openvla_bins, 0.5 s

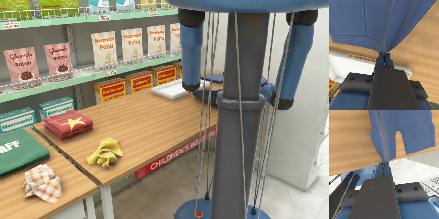R 361 -107 1523, 3 73 68, 70 -51 51, 5. L 187 -134 1772, 4 86 51, -72 38 -58, 8. Base. Camera 1454, -1 -92 -40

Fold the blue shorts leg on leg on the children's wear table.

149 95 136 150 124 124 17 136 113 129 135 128 128 18 128 128 128
